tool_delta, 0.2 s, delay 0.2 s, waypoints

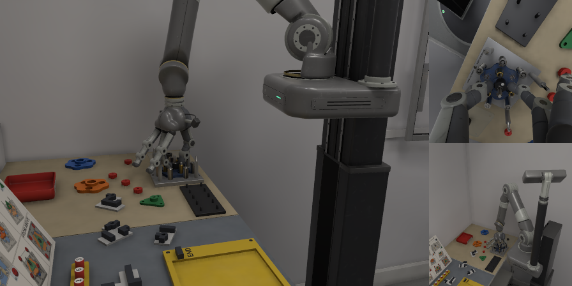R -117 412 1221, 0 100 0, -70 0 -71, 29, tips 0 -27 176, 30 119 162, 0 25 178, -30 124 157. Base. Camera 467, 0 28 96, 100 -2 0

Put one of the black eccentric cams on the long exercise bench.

R500500500500500500496t500504500i500505496m500496500r500500500 B500500500
